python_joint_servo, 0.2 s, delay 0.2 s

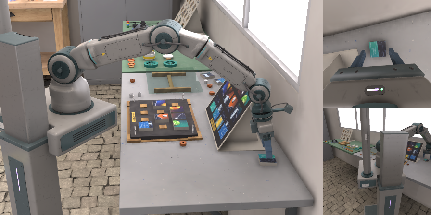R joints 67 65 2 59 1 44 -11, 358 -655 52, 12 -17 -98, -83 -56 0, 70. Torso joints 610. Base. Camera -943 -1161 822, 73 54 -41, 60 -80 0
arm.servo_j([1.168, 1.137, 0.028, 1.027, 0.020, 0.769, -0.189])
arm.gripper.move(0.070)
torso.move(0.610)
base.move(0.000, 0.000, 0.000)

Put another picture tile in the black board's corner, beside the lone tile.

arm.servo_j([1.169, 1.168, 0.026, 1.013, 0.021, 0.753, -0.189])
base.move(0.000, 0.000, 0.001)
